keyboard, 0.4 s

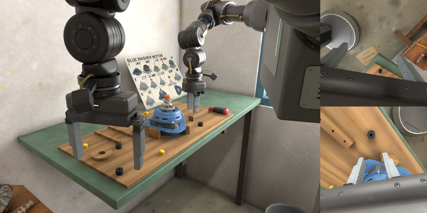R 134 331 956, 0 100 0, 36 0 -93, 40. L -98 225 383, 0 100 0, -96 0 28, 110. Base. Camera 430, 0 32 95, 100 1 0

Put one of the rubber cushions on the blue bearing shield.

R> d29 f30 w11
